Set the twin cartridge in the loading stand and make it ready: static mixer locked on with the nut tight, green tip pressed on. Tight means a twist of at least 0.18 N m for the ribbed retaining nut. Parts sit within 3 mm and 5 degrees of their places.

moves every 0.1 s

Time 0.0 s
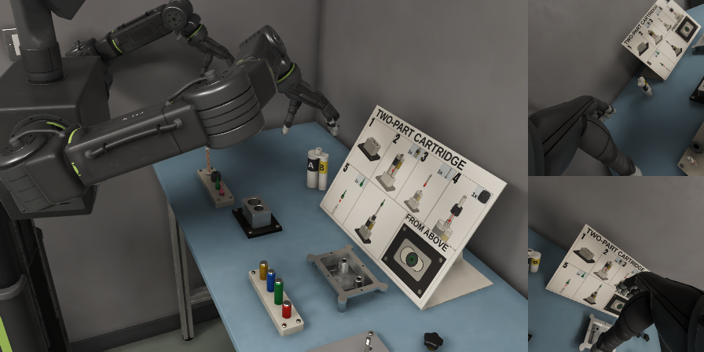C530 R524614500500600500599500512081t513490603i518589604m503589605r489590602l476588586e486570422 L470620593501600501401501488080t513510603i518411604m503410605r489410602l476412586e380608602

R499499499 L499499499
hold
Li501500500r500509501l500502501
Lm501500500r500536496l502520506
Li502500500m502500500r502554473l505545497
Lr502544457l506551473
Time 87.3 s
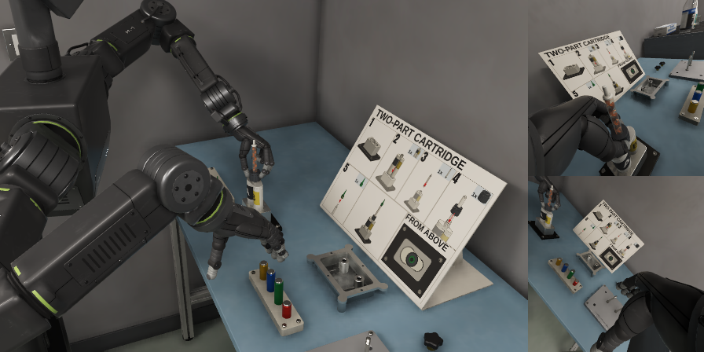C530 R493620400500600500585500553081t513490603i518589604m503590605r489590602l476588586e417605348 L495655527495589455401500511020t514478604i520445605m505445605r492465548l482465543e430583599

L500501501500522500500
L501500501500522500500
L501500500500522500500
L501501500500523500500r500499499
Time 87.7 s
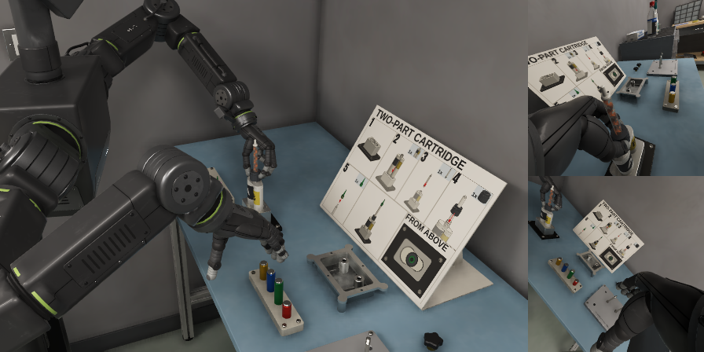C530 R493620400500600500585500553081t513490603i518589604m503590605r489590602l476588586e417605348 L496655527484590459407500537020t514478604i520445605m505445605r492465547l482465543e432580597

L500501499499523500500
L499501499499523500500
L499501499499523500500
L499501499499523501500
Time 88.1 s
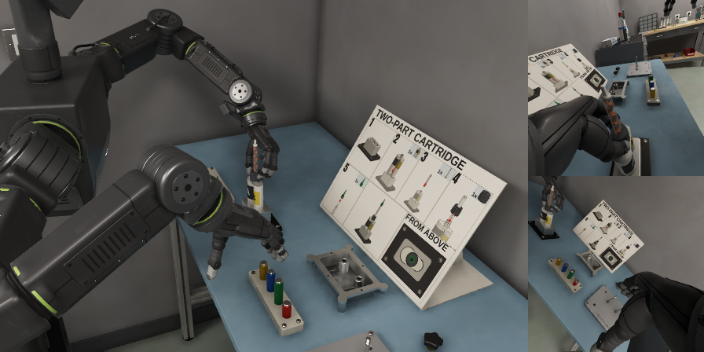C530 R493620400500600500585500553081t513490603i518589604m503590605r489590602l476588586e417605348 L496655527474590464421501561020t514478604i520445605m505445605r492464547l482465542e434589598

L499501499499524501500
L499501499500524501500
L499500498500523500500
L499500498500523500500t498484495
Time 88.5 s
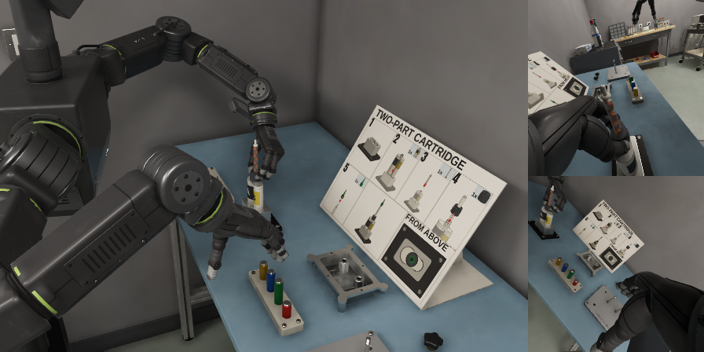C530 R493620400500600500585500553081t513490603i518589604m503590605r489590602l476588586e417605348 L496655527464590473441501581020t514478604i520445605m505445605r492464547l482465542e439593595

L499501499500523500500
L499501499500523501500
L498501498500523501500
L498500498500523501500
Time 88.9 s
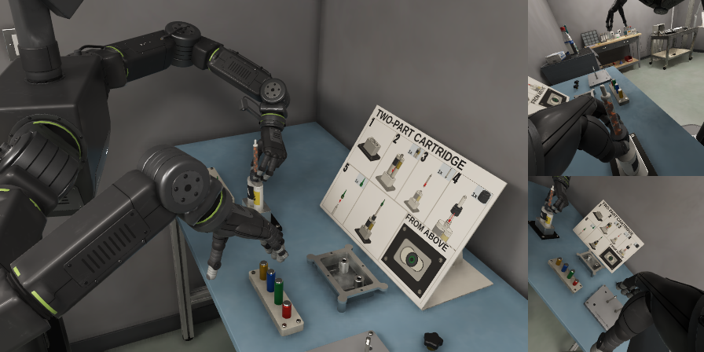C530 R493620400500600500585500553081t513490603i518589604m503590605r489590602l476588586e417605348 L496655527458589484465501594020t513478604i520446605m505445605r492464547l482465542e446595591

L498500498500523500500
L499501498500523500500
L499501498500523500500
L498500498500524501500
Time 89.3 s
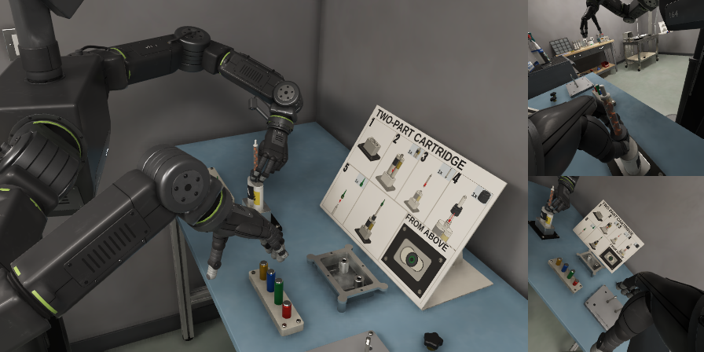C530 R493620400500600500585500553081t513490603i518589604m503590605r489590602l476588586e417605348 L496655526456590496492501600020t512478604i520446605m505445605r492464547l482465542e453597586

L498500498500524501500
L498501498500523501500
L498501498500523500500
L497500498500523500500
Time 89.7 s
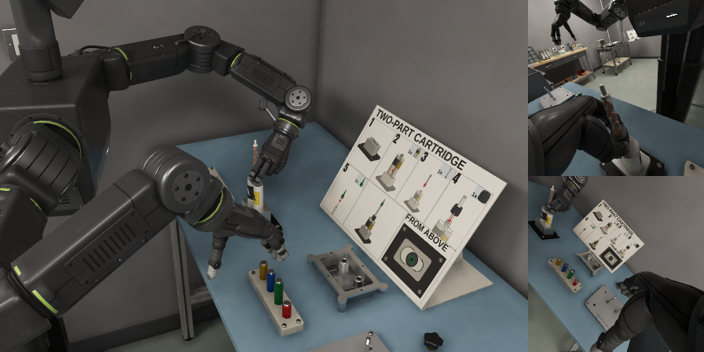C530 R493620400500600500585500553081t513490603i518589604m503590605r489590602l476588586e417605348 L496655526456589508520501598020t512479604i520446605m505445604r492464547l482465542e460595578

L497500498501523500500
L498500499501518500500
L499499500501511500500
hold
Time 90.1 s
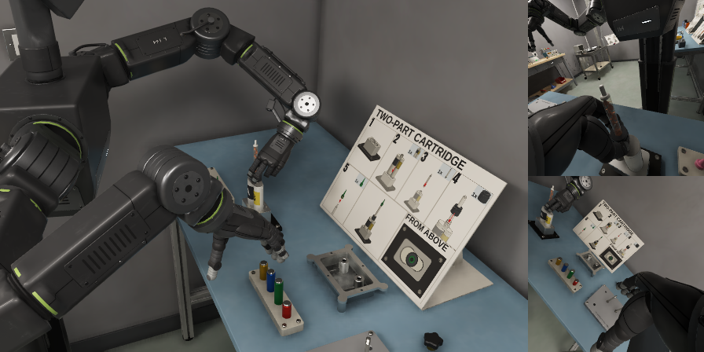C530 R493620400500600500585500553081t513490603i518589604m503590605r489590602l476588586e417605348 L496655526458589517539501592020t512479604i520447605m505446604r492464547l482465542e467582566

hold
hold
Li499507498m500506498e503491489
Lt500492498i500503499m500503499
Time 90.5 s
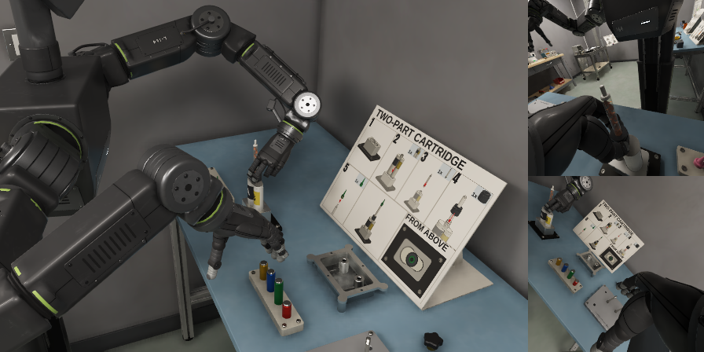C530 R493620400500600500585500553081t513490603i518589604m503590605r489590602l476588586e417605348 L496655526458589517539501592020t512479604i520447605m505445604r492464547l482465542e468580564

Lt501500500i500499500m500501500
Lt500501500m500499500
Lt500501500i500498500m500498500
Lt500501500i500498500m500497500
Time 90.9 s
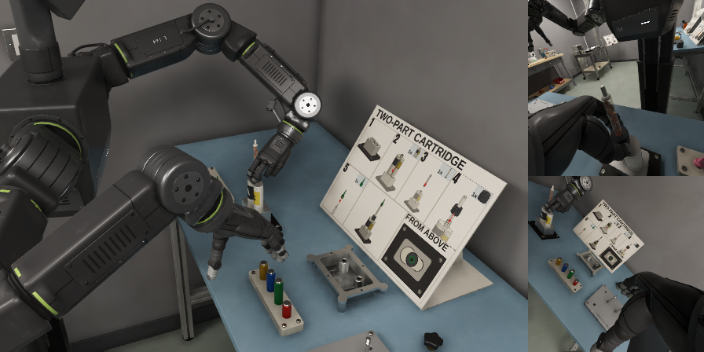C530 R493620400500600500585500553081t513490603i518589604m503590605r489590602l476588586e417605348 L496655526458589517539501592025t513481604i520445605m505444605r492464547l482465542e468578562

Lt500503500i500497500m500497500
Lt500507500i500492500m500492500r500501501l500501501
Lt500505500i500492500r500502505l500502504
Lm501495500r500501504l500501503
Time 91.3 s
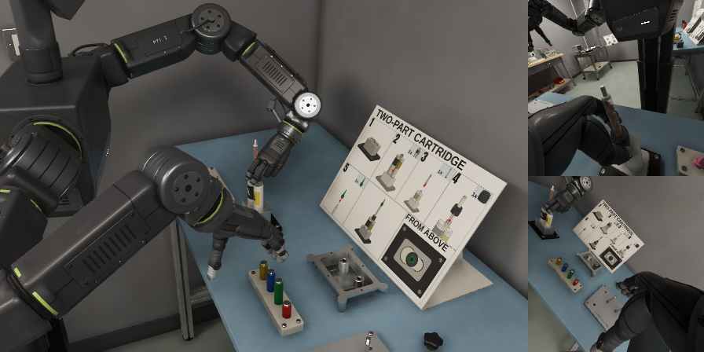C530 R493620400500600500585500553081t513490603i518589604m503590605r489590602l476588586e417605348 L496655526458589517540501592038t512487604i520437605m505436605r492466549l481466545e468578562

Li500497500r500501506l501501505
L499500501500495500500
L499500501500488500500m500499500r500500504l501501503e493505515
L499499502500482500500r500500502
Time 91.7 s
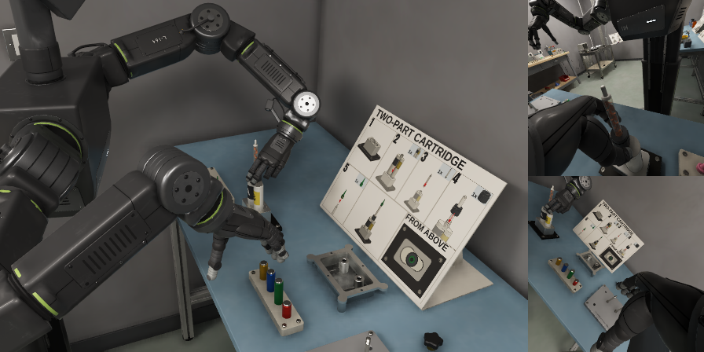C530 R493620400500600500585500553081t513490603i518589604m503590605r489590602l476588586e417605348 L496655526457589514532500595040t512487604i520435605m505435605r492466555l482467549e467579564

L499499503500479500500l500500501e486508527
L499499503499479500500l500500501e484509528
L499500502499478500500e483510528
L499499502500478500500e482509526
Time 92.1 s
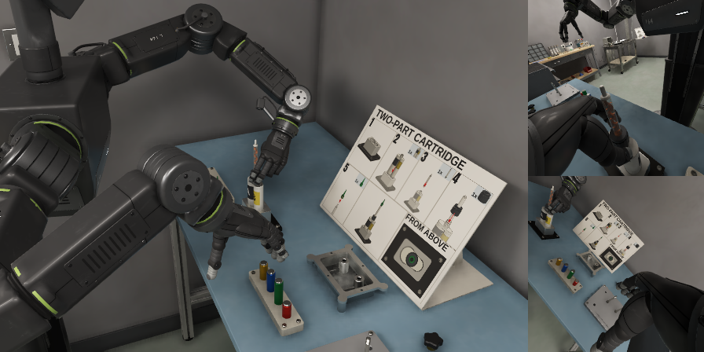C530 R493620400500600500585500553081t513490603i518589604m503590605r489590602l476588586e417605348 L496655526455589502506501600040t512487604i520435605m505434605r492466555l482467550e462581574

L499499502500478500500
L499499502500479500500e480508524
L499499502499479499500
L499500503500479499500e479510523
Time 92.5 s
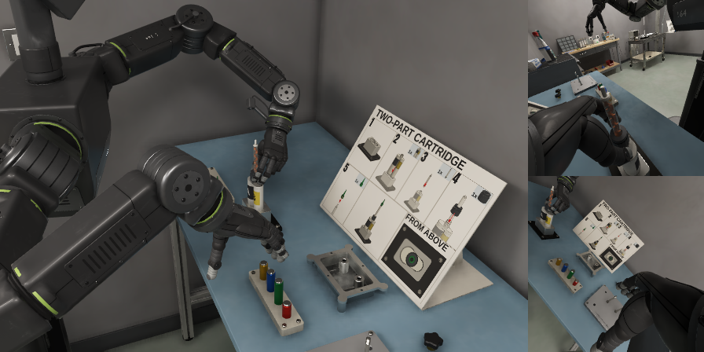C530 R493620400500600500585500553081t513490603i518589604m503590605r489590602l476588586e417605348 L496655526456589490480500598040t512487604i520435605m505434605r492466555l482467550e455584582

L498500503500478500500
L498499502499478500500e478510521
L499499502499478500500e478509519
L499499502499479500500e478509518
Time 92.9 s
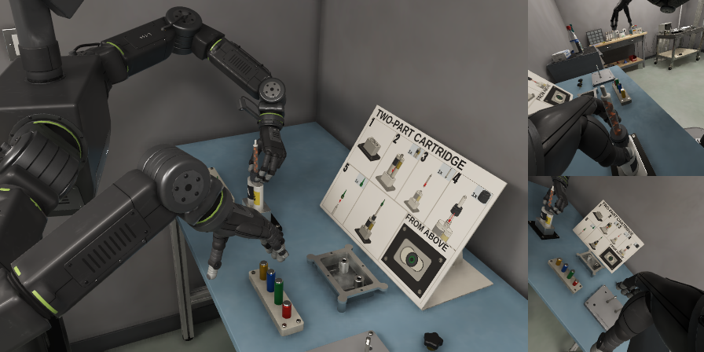C530 R493620400500600500585500553081t513490603i518589604m503590605r489590602l476588586e417605348 L496655527460589479454501589040t512487604i520435605m505434605r492466555l482467550e447586590

L498499502500479500500e479508516
L498499501500479500500
L498499501500478499500e479505513
L498500502500478500500
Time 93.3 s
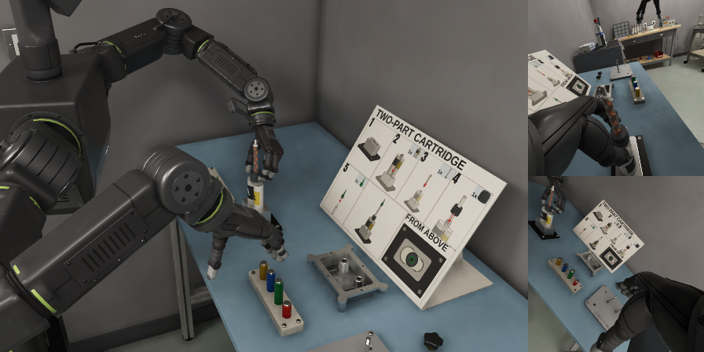C530 R493620400500600500585500553081t513490603i518589604m503590605r489590602l476588586e417604348 L496655527467589469432500574040t512487604i520435605m505434605r492466555l482467550e440588595

L498499502500478500500e480504510
Re501500500 L498499501500479500500
L497499501500479500500e484500508
L498498501500479499500
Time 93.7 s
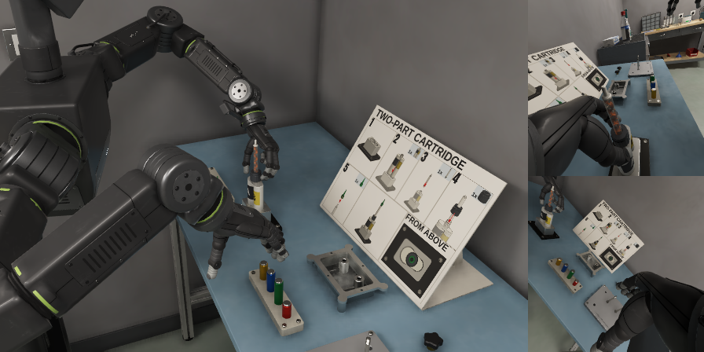C530 R493620400500600500585500553081t513490603i518589604m503590605r489590602l476588586e417605348 L496655527476589462416500554040t512487604i520435605m505434605r492466555l482467550e434588598

L498500501500479499500e487499505
Re501500500 L498499501500478500500e490496503
L497499500500478500500e490499504
L497498500500479500500
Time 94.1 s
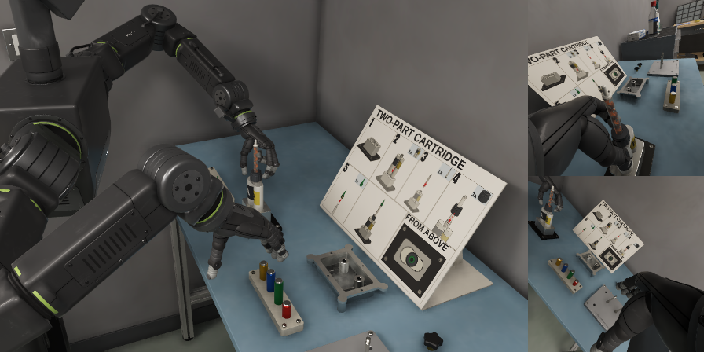C530 R493620400500600500585500553081t513490603i518589604m503590605r489590602l476588586e417605348 L495655527487590457404500529040t512487604i520435605m505434605r492466555l482467550e429587600

L497500500499479500500e490513505
L498500500499478500500
L498499501500478499500
L499499501500478499500
